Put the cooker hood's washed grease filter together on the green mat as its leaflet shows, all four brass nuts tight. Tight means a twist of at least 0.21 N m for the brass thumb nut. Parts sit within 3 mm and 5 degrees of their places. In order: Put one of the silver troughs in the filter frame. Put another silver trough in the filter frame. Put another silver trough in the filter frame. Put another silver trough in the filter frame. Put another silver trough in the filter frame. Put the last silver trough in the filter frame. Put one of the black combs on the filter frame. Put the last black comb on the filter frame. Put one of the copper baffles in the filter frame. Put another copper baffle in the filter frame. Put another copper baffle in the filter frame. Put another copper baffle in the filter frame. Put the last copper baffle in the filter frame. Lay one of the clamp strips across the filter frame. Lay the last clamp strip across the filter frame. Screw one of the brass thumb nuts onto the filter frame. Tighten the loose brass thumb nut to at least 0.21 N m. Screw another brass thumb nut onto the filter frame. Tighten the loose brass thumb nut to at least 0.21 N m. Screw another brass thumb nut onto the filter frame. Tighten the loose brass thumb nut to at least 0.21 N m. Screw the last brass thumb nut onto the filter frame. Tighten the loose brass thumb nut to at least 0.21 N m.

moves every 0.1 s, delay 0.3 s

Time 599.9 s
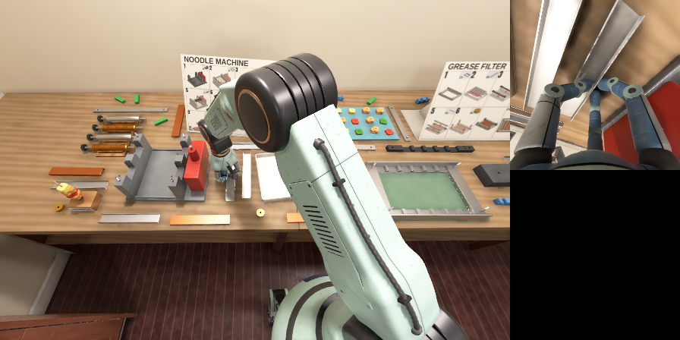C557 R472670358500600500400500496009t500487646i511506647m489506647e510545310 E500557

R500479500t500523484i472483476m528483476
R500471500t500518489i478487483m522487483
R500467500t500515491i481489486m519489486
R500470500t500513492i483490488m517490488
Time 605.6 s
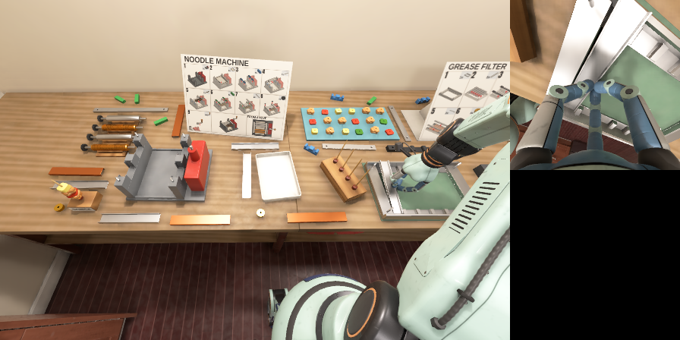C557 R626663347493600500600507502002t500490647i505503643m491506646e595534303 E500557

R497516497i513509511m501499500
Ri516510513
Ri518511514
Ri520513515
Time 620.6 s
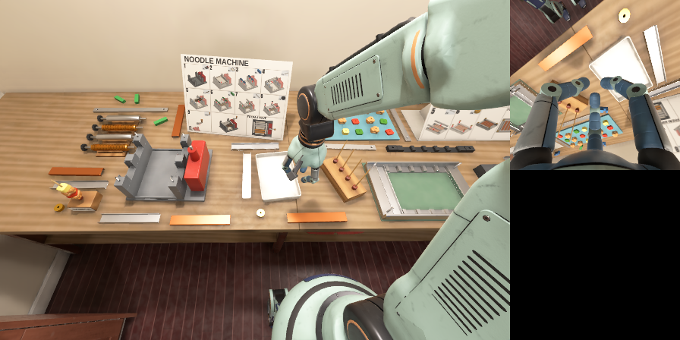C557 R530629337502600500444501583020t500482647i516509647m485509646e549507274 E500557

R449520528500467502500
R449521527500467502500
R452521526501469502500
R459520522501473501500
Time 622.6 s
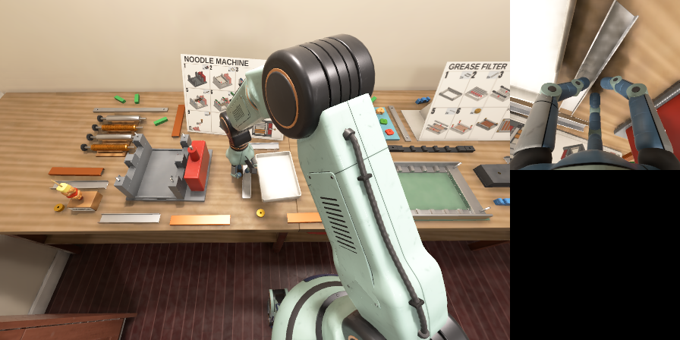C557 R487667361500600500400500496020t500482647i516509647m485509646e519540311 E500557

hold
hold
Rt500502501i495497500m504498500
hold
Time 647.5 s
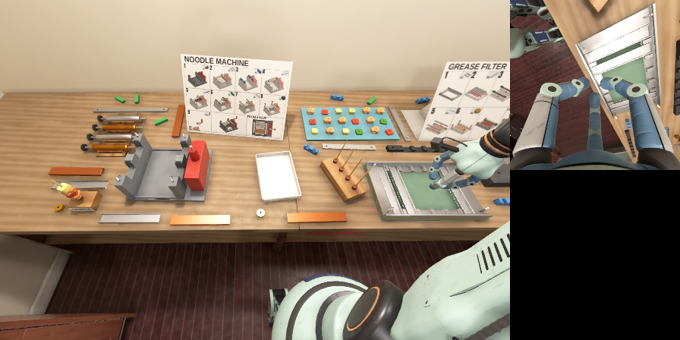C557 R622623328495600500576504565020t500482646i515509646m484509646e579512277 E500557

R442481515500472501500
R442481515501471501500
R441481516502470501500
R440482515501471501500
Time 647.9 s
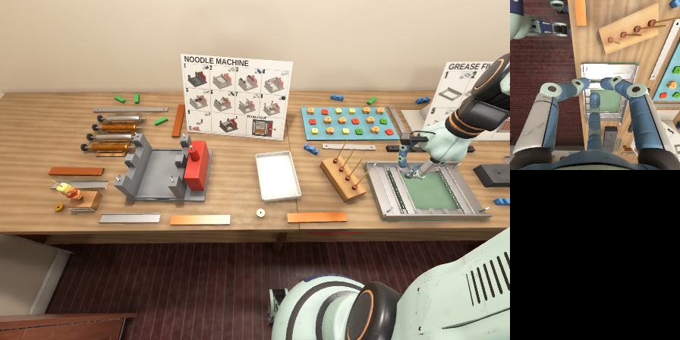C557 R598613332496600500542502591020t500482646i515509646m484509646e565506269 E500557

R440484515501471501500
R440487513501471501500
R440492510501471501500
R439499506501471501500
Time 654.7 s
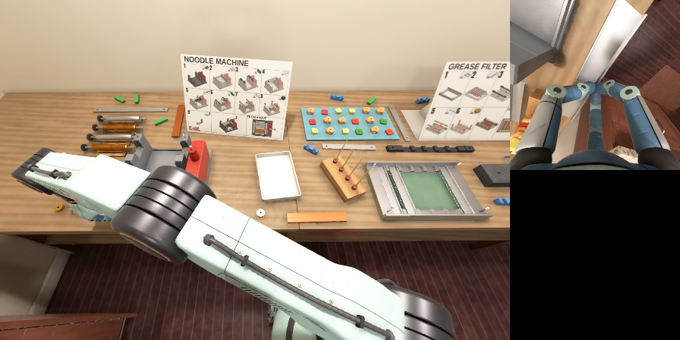C557 R393653309499600500503500400000t500492643i505504643m495504643e472567280 E500557

R512493505500505500500
R525486511500511500500
R538478517500517500500
R547474520500521499500
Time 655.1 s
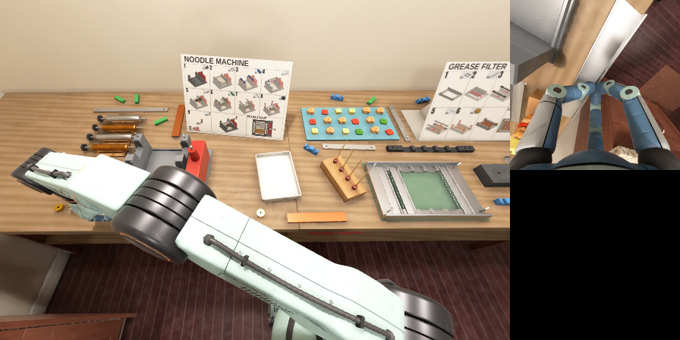C557 R394653309499600500503500400000t500492643i505504643m495504643e473567280 E500557

R551472521500523499500
R550472521500523499500
R551472522500523499500
R551472522499523499500
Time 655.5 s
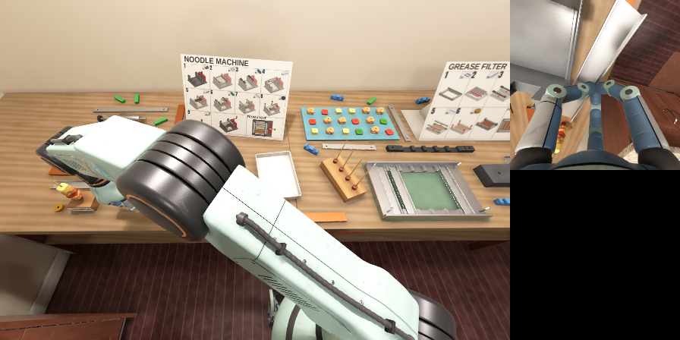C557 R411643318499600501476500403000t500492643i505504643m495504643e483549283 E500557

R552472522499524499500
R553472521500524499500
R553473520500523499500
R555474518500524499500
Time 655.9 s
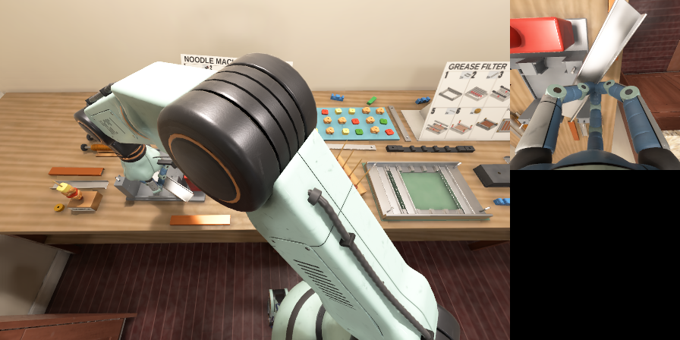C557 R433631327499600500444500417000t500492643i505504643m495504643e498533286 E500557

R556478515500523499500
R558479513500523499500
R558482510500523499500
R560484508500524498500
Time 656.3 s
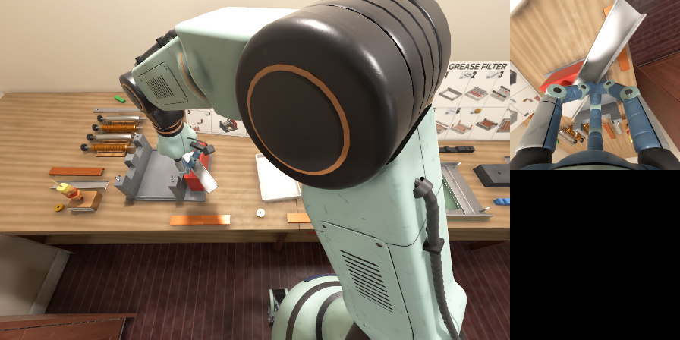C557 R456620336499600500419500442000t500492643i505504643m495504643e515521285 E500557

R560486504500524498500
R561488502500524499500
R562491499500523499500
R563494497500523499500
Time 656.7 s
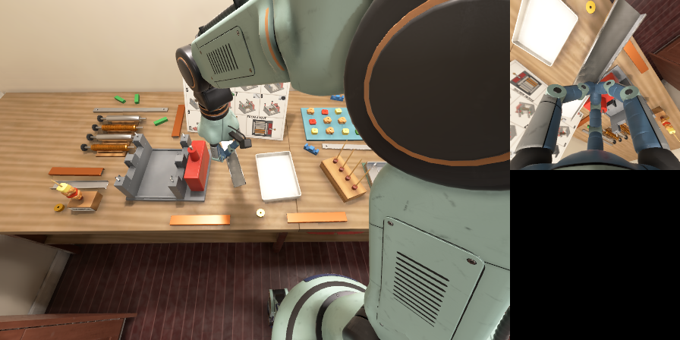C557 R482612341500600500404500474000t500492643i505504643m495504643e530513281 E500557

R562496495500523499500
R562497493499524498500
R561497492499523498500
R561497493500523499500
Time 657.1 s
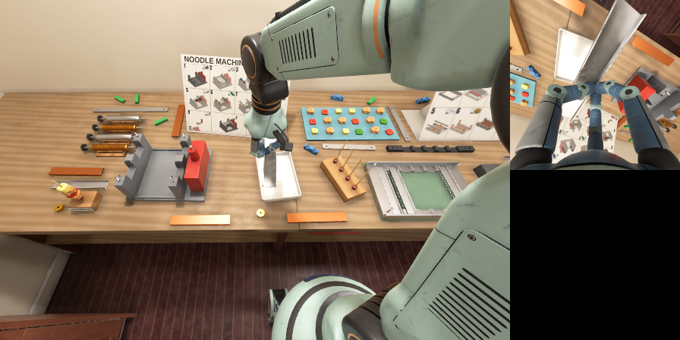C557 R505609341500600501400500504000t500492643i505504643m495504643e543507273 E500557

R561497493500523499500
R563498492500524498500
R562498492500524498500
R561497493500523498500
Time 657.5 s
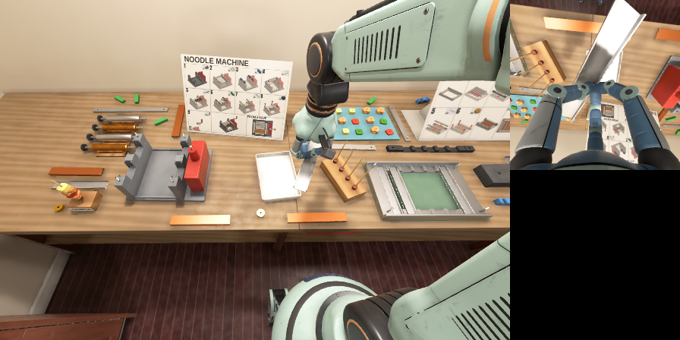C557 R535608338500600500409500542000t500492643i505504643m495504643e551504264 E500557

R562497493500523499500
R563498493500523499500
R562498493500523498500
R563497493500524498500
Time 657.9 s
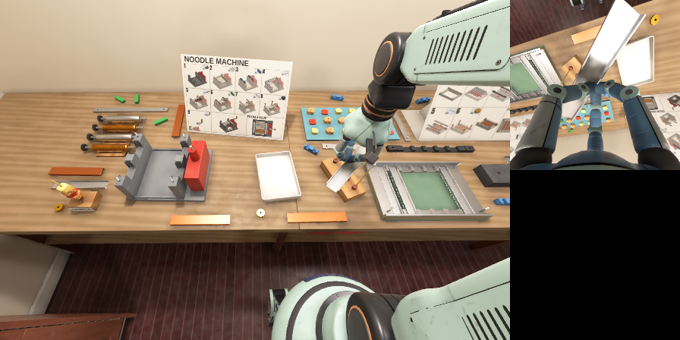C557 R563607335501600500430501571000t500492643i505504643m495504643e555503259 E500557

R564497493500524498500
R563497493500523498500
R563498493500523498500
R563498493500524499500
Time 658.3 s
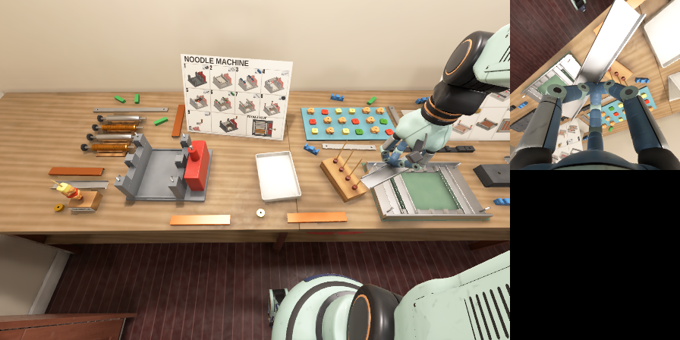C557 R586606332501600500455500589000t500492643i505504643m495504643e558504260 E500557

R564498493500524499500
R562498493500523498500
R563498492500523498500
R563498493500523499500
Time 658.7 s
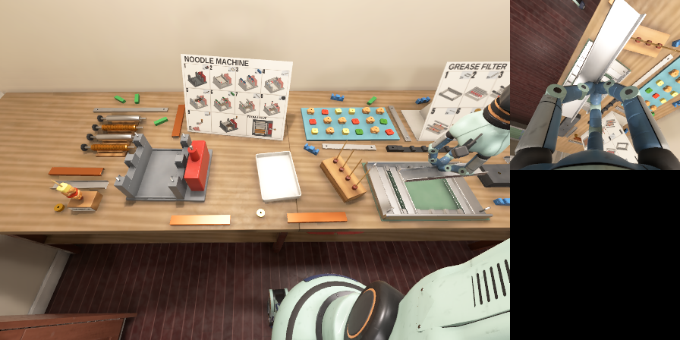C557 R616605329501600500493500600000t500492643i505504643m495504643e566505266 E500557

R564499494500524499500
R565501496501524498500
R564505499501523498500
R560509503500523499500
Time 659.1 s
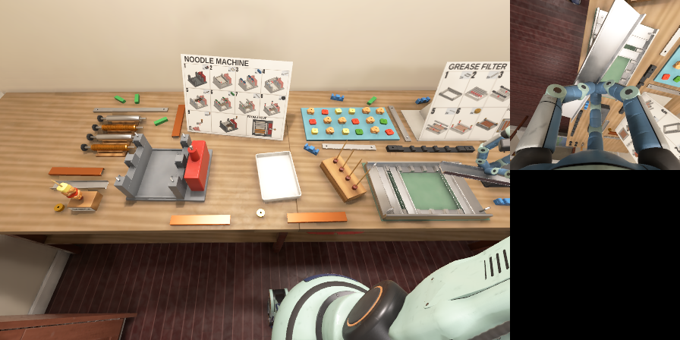C557 R643604327501600500527500596000t500492643i505504643m495504643e579510273 E500557

R552519513500523499500
R541529522501523498500
R519540529501523498500
R496547532501523498500
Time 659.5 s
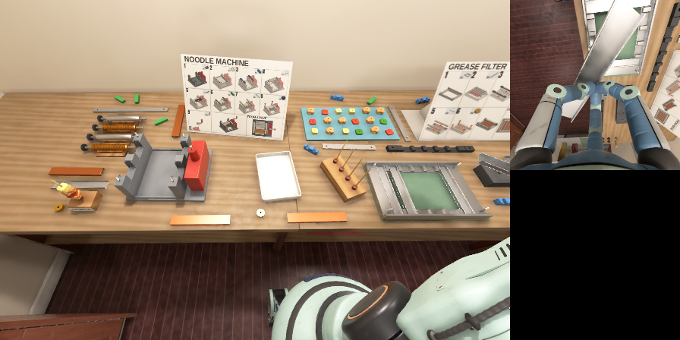C557 R666606327502600499556499583000t500492643i505504643m495504643e597520280 E500557

R479550529501523498500
R469549522501523499500
R463548516501523499500
R460546512501523499500
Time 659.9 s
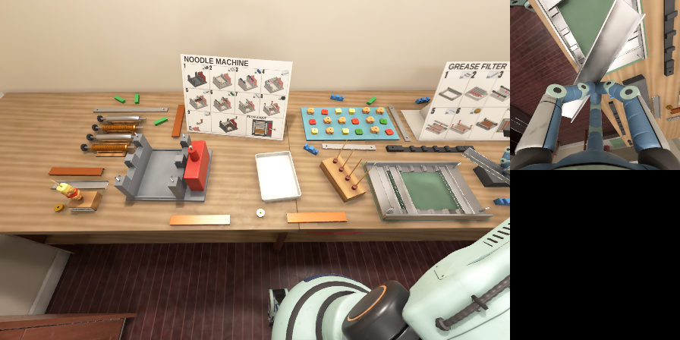C557 R675622338503600499581498559000t500492643i505504643m495504643e607532289 E500557

R463542509502521500500
R467540508502519500500
R477534505501515500500
R486527503500511500500
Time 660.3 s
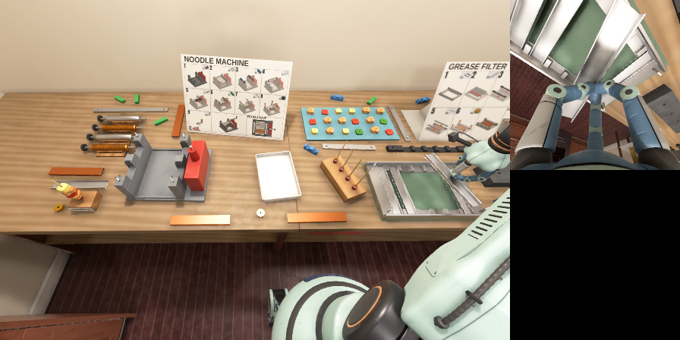C557 R658645346504600499597496523000t500492643i505504643m495504643e603534296 E500557

R494514501
hold
hold
hold
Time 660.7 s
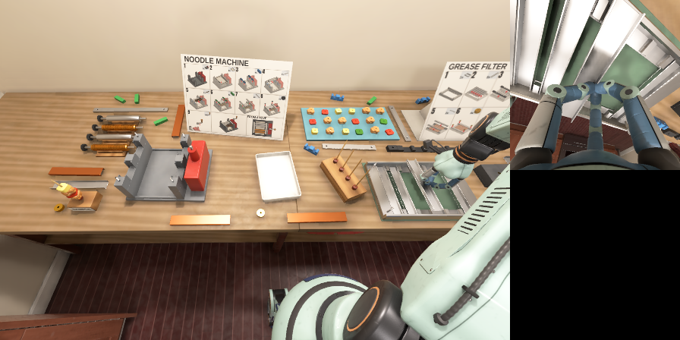C557 R650658347504600499600496504000t500492643i505504643m496504643e602537301 E500557

R501502499501502499500
R501504499501503499500
R500509499
R500513499
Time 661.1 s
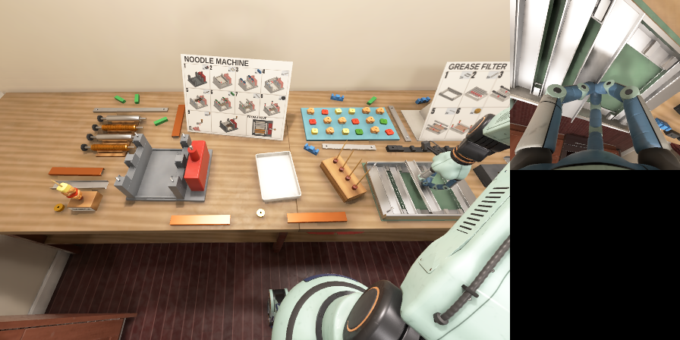C557 R649659347504600499600496503000t500492643i505504643m496504643e602538301 E500557

R500514500500500499500
R500513500
R500510500
R500507500
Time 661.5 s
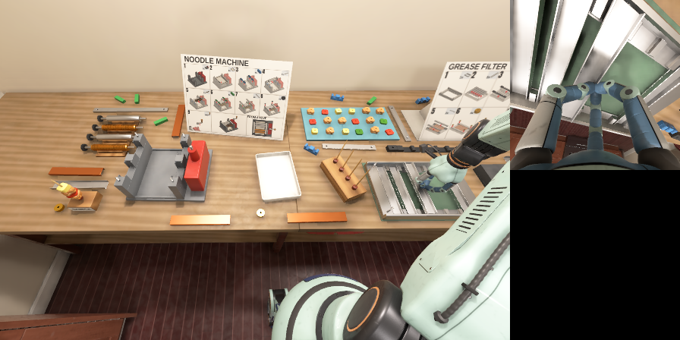C557 R649664347505600500600495500000t500492643i505504643m496504643e603539302 E500557

R500505500
R500504500
hold
hold
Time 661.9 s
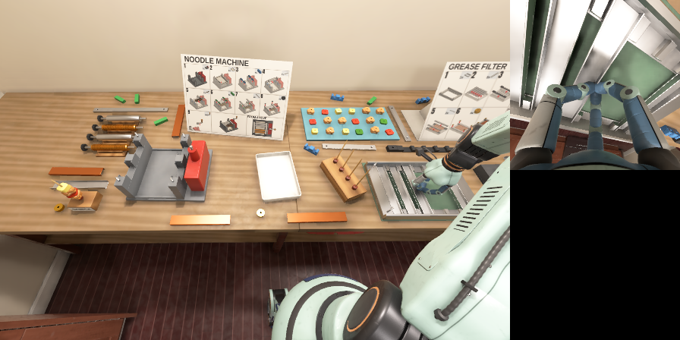C557 R649668347506600500600494500000t500492643i505504643m496504643e604542304 E500557

hold
Rt500514492i482489486m518489486
Rt500501500i499500500m501500500
Rt500498500i502501500m498501500
Rt500498500
Rt500499499m499500499
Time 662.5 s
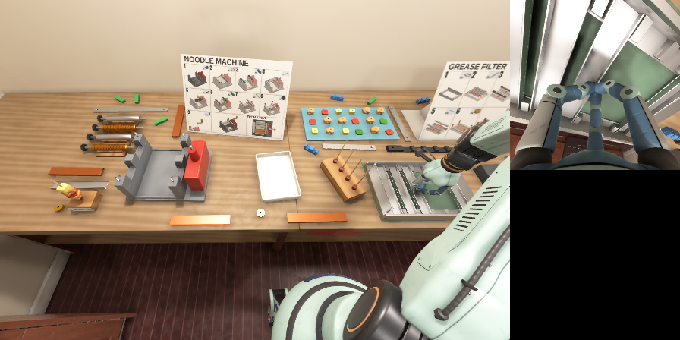C557 R649668347506600500600494500000t500492643i505504644m495504643e604542304 E500557

hold
hold
hold
R500499500
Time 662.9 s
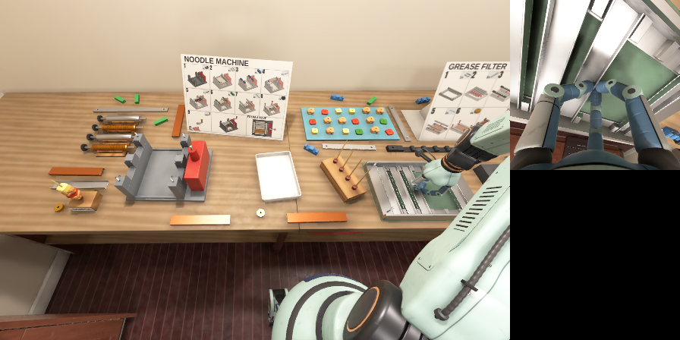C557 R649668347506600500600494500004t500489643i508506644m493506643e604542304 E500557

R500498500
R500495500
R500490500
R500482499i502501500m498501500
R500472499t500497502i505502502m495502502
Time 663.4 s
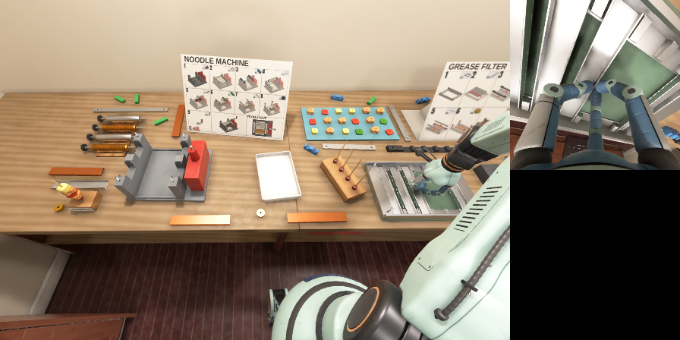C557 R649668347506600500600494500004t500489643i508506644m493506643e604542304 E500557

R500469500t500495503i506503503m494502503
R500472500t500495503
R500481500i503501501m497501501
Rt500498501m498501501
